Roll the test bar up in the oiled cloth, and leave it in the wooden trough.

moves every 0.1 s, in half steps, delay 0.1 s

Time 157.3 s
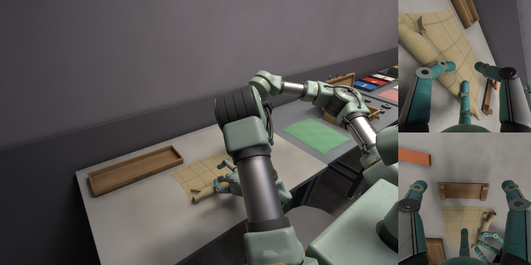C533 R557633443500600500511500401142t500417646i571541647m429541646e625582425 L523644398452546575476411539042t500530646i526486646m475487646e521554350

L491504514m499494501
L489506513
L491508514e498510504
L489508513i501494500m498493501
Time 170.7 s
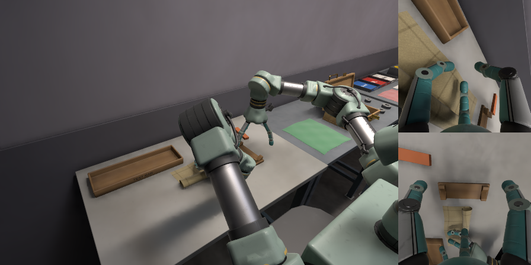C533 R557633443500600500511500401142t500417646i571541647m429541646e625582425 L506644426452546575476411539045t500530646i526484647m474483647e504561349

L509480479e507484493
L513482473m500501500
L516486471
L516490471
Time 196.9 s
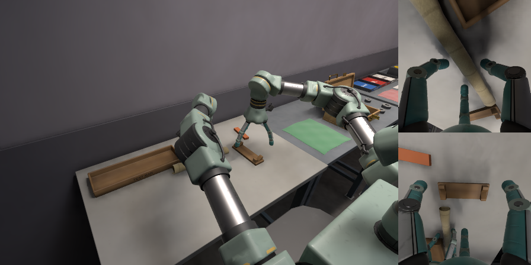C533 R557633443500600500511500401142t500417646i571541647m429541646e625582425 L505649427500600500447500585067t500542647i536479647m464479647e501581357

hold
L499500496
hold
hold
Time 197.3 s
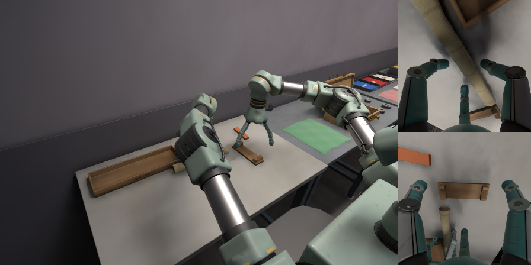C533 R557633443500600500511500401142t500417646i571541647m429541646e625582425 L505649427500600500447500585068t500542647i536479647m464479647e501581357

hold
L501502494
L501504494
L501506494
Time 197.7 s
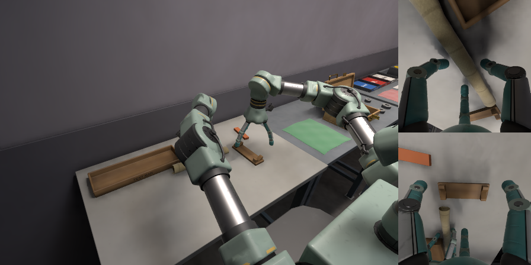C533 R557633443500600500511500401142t500417646i571541647m429541646e625582425 L505649428500600500447500585068t500542647i536479647m464479647e501582357

L499506496
L498508497500502500500
L498508497
L499508496
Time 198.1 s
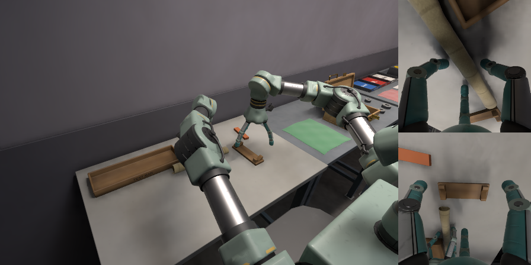C533 R557633443500600500511500401142t500417646i571541647m429541646e625582425 L505651428500600500447500585068t500542647i536479647m464479647e500583357

L501506494
hold
L501500494
hold
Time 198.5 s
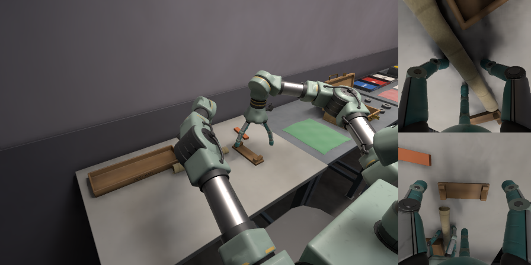C533 R557633443500600500511500401142t500417646i571541647m429541646e625582425 L505652428500600500448501585068t500542647i536479647m464479647e500583357

hold
Lt500492500i493504500m507504500
Lt500488500i490506500m511506500
Lt500488500i490506500
Lt500488500i489506500m511506500
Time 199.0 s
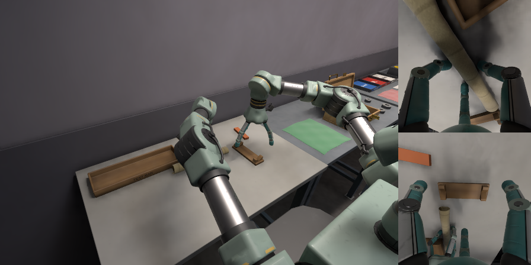C533 R557633443500600500511500401142t500417646i571541647m429541646e625582425 L505652428500600500448500585051t500533647i529483647m471483647e500583357

Lt500488500i489506500m511506500
Lt500487500i489506500m511506500
Lt500496499i496503499m504503499
Lt500482493i482512491m518512491
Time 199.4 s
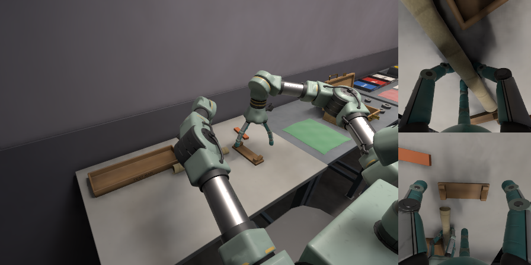C533 R557633443500600500511500401142t500417646i571541647m429541646e625582425 L505652428500600500447500585034t500526649i520486648m480486648e500583357

Lt500469484i468521478m531521478
Lt500462478i462525469m538525469
Li468524472m531524472
Li474523475m526523476
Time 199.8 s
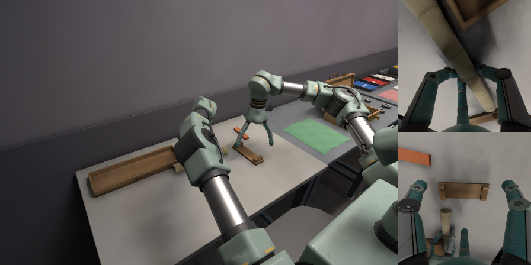C533 R557633443500600500511500401142t500417646i571541647m429541646e625582425 L505652428500600500447500585021t500526648i508488643m492488643e500583357

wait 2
L501496494500500500500
L501494494
L501492494
L501490494
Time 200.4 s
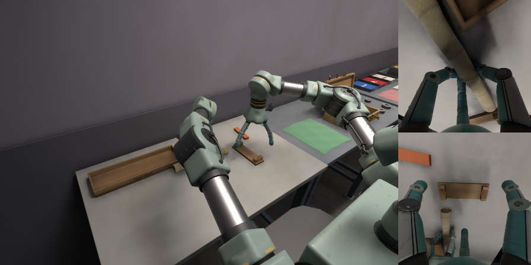C533 R557633443500600500511500401142t500417646i571541647m429541646e625582425 L505652428500600500447500585021t500526648i508488643m492488643e500583357

L499486496503500500500
L498484494
L498482494
L500484493501500502500
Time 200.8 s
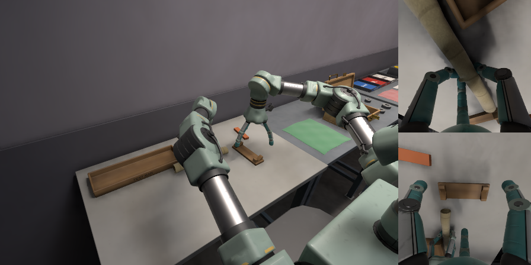C533 R557633443500600500511500401142t500417646i571541647m429541646e625582425 L505652428500600501448499585021t500526648i508488643m492488643e500582357

L501484494
L501482494501500502500
hold
hold
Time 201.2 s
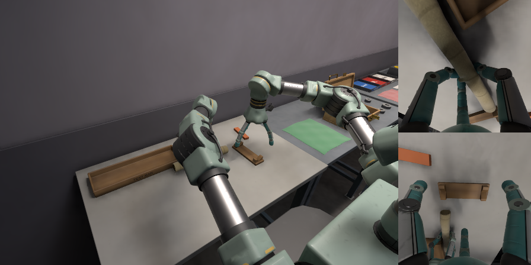C533 R557633443500600500511500401142t500417646i571541647m429541646e625582425 L505650428499600501448499585021t500526648i508488643m492488643e500581357

hold
hold
L500488493
L501482492
L501476492501500502500
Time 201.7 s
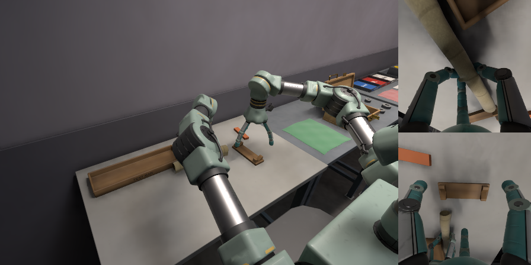C533 R557633443500600500511500401142t500417646i571541647m429541646e625582425 L505649427499600501448499585021t500526648i508488643m492488643e500581356

L501474492
L500474493503500500500
L500474493503500500500
L498474494
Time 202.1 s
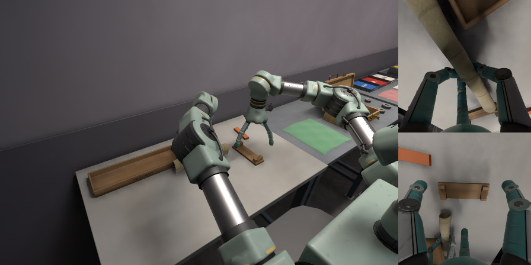C533 R557633443500600500511500401142t500417646i571541647m429541646e625582425 L505646427499600502448498585021t500526648i508488643m492488643e499579355

L498474494
L495474494502500503500
L493474493
L486476491504500502500
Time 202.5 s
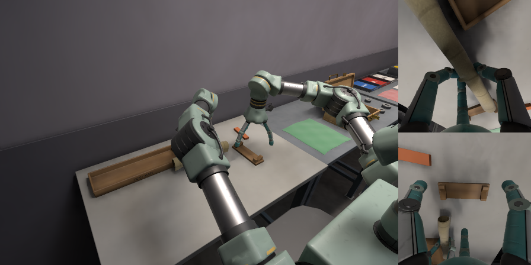C533 R557633443500600500511500401142t500417646i571541647m429541646e625582425 L505643427499600503448497585020t500526648i508488643m492488643e499577355

L477476489504500502500
L472478488
L469480488504500502500
L467484489504500502500
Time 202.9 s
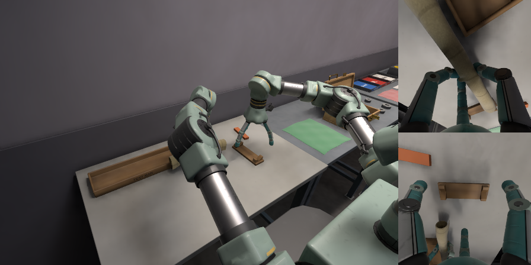C533 R557633443500600500511500401142t500417646i571541647m429541646e625582425 L502640426497600504448495585021t500526648i508488643m492488643e497574353

L467488489504500502500
L470492490504500502500
L470494490
L470494490502500503500
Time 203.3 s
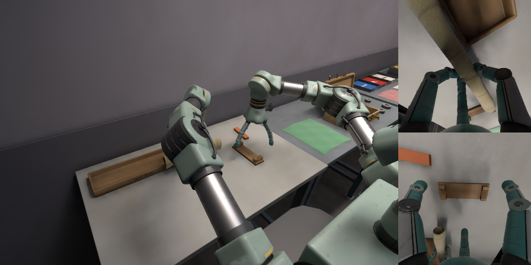C533 R557633443500600500511500401142t500417646i571541647m429541646e625582425 L496639425496600506448493585021t500526648i508488643m492488643e494574351

L469496488502500503500
L469494485504500502500
L467492485504500502500
L468492486504500502500
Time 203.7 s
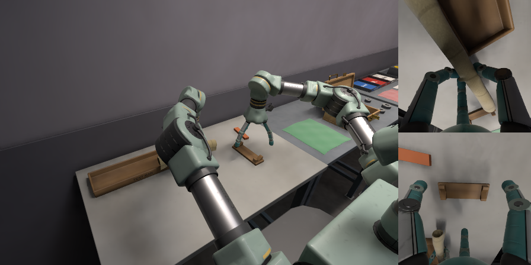C533 R557633443500600500511500401142t500417646i571541647m429541646e625582425 L491640424495600507448491585021t500526648i508488643m492488643e491573349

L469494488504500502500
L467494489504500502500
L466492490504500502500
L465492489504500502500
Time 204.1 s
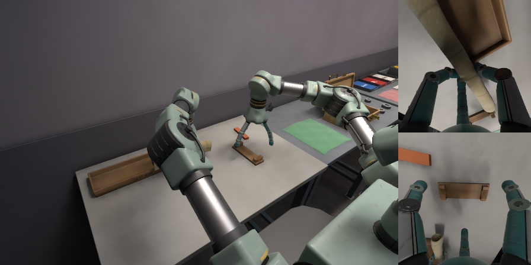C533 R557633443500600500511500401142t500417646i571541647m429541646e625582425 L485639423494599509448489585021t500526648i508488643m492488643e487573346

L465492489505500504500
L465492489
L463492490
L463492490504498502500
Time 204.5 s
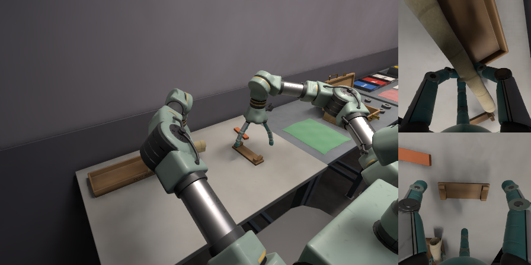C533 R557633443500600500511500401142t500417646i571541647m429541646e625582425 L479639422493599511448487584021t500526648i508488643m492488643e484573344

L465494489
L465494489505498504500
L465492489
L465490489
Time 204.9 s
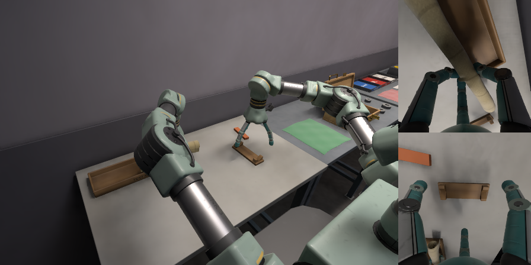C533 R557633443500600500511500401142t500417646i571541647m429541646e625582425 L473639421492599513447485584021t500526648i508488643m492488643e481574342

L463490490504500502500
L463492490504500502500
L463494490505500504500
L466494490
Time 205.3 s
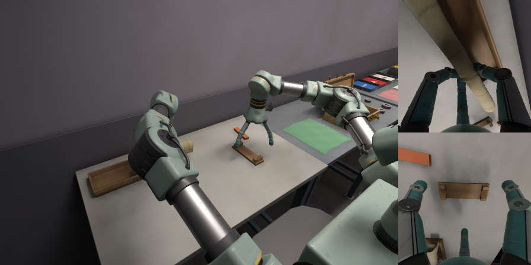C533 R557633443500600500511500401142t500417646i571541647m429541646e625582425 L467639420491599515447483583021t500526648i508488643m492488643e479574340

L467494489
L467492489504500502500
L466492487
L463494487504500502500
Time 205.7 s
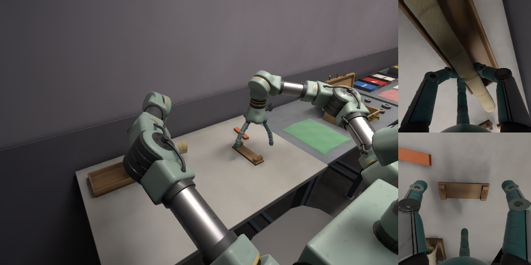C533 R557633443500600500511500401142t500417646i571541647m429541646e625582425 L461639419490598516448481583021t500526648i508488643m492488643e477575339

L465494486502500503500
L465496486
L466496487
L468496486
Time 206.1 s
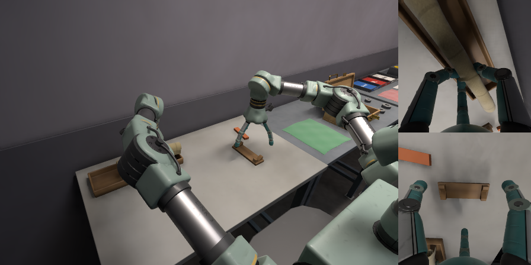C533 R557633443500600500511500401142t500417646i571541647m429541646e625582425 L454639417489598518448479583021t500526648i508488643m492488643e474576337

L468496486
L471498487503500500500
L470498490
L474500492
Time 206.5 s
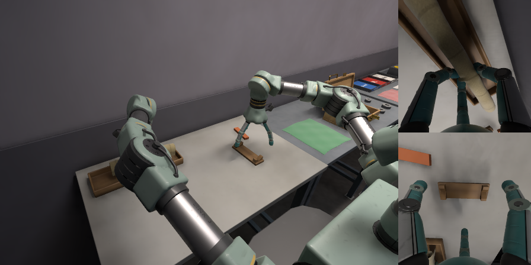C533 R557633443500600500511500401142t500417646i571541647m429541646e625582425 L448640416489598518448479583021t500526648i508488643m492488643e473578336

L477500492501500502500
L483502493
L486500495
L490500497501500502500
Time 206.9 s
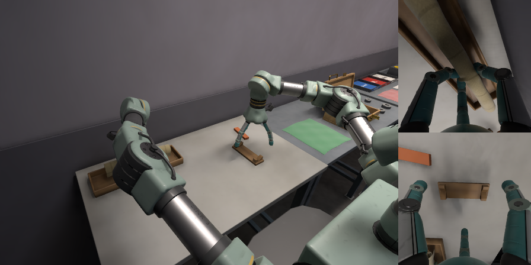C533 R557633443500600500511500401142t500417646i571541647m429541646e625582425 L444642415489598518448478583021t500526648i508488643m492488643e472580336

L496500498
L499502498
L502506499
L502508499
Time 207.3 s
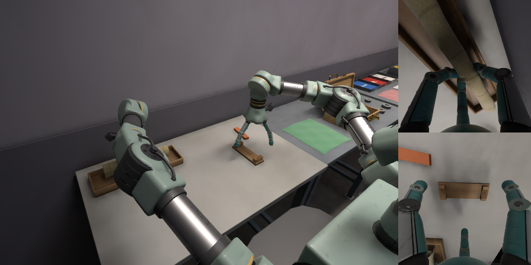C533 R557633443500600500511500401142t500417646i571541647m429541646e625582425 L442643415488598519448478583021t500526648i508488643m492488643e472581337

L502508499
hold
hold
hold
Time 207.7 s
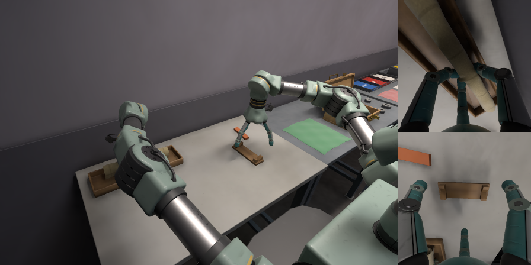C533 R557633443500600500511500401142t500417646i571541647m429541646e625582425 L442645416488598519448478583021t500526648i508488643m492488643e472583337

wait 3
L505492496
hold
hold
L504492495
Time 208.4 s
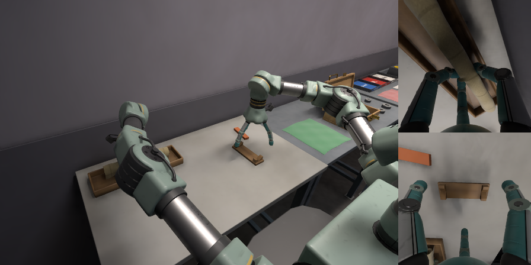C533 R557633443500600500511500401142t500417646i571541647m429541646e625582425 L442645416488598519448478583021t500526648i508488643m492488643e472583337

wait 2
L503494493
L504496495
L504500495
L504502495
